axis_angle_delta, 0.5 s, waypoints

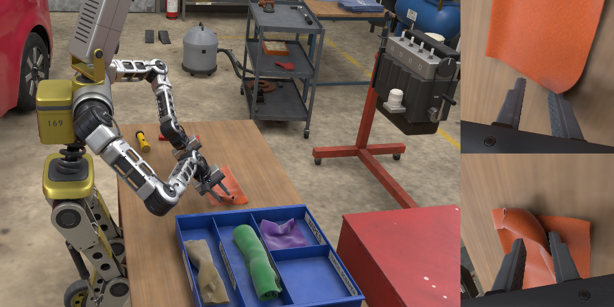R 498 -113 27, 62 3 -78, -78 -12 -62, 28. L 456 119 26, 61 0 -79, -79 -7 -61, 28. Base. Camera 67 -1705 1130, 24 84 -49, 97 -23 7

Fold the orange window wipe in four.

right position: -1.1 0.2 0.1; rotation: -0.59 0.80 0.10 0.2; gripper: 2.8
left position: -1.0 0.0 0.4; rotation: 0.66 -0.73 0.14 0.1
base: 0.0 0.0 0.0
